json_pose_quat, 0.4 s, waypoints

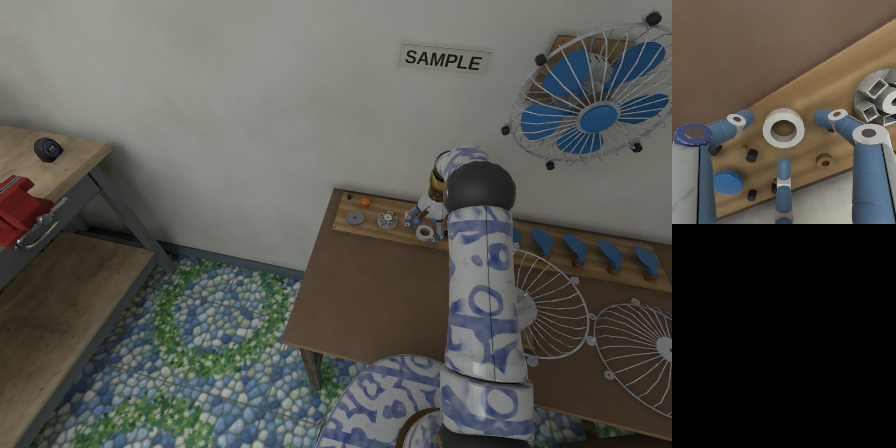R 644 29 797, 0 0 -100, 88 48 0, 76, tips 0 -46 146, 40 23 146, -40 23 147. Base. Camera 14 168 1548, 61 14 -78, 23 -97 0
{"arm": {"position": [0.644, 0.029, 0.797], "rotation": [0.001, -0.511, -0.860, -0.001], "gripper": 0.076, "thumb": [0.000, -0.046, 0.146], "index": [0.040, 0.023, 0.146], "middle": [-0.040, 0.023, 0.147]}, "base": [0.000, 0.000, 0.000]}

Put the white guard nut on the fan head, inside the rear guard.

{"arm": {"position": [0.644, 0.028, 0.786], "rotation": [0.000, -0.511, -0.860, -0.001], "gripper": 0.075, "thumb": [0.000, -0.047, 0.146], "index": [0.041, 0.024, 0.147]}, "base": [0.000, 0.000, 0.001]}
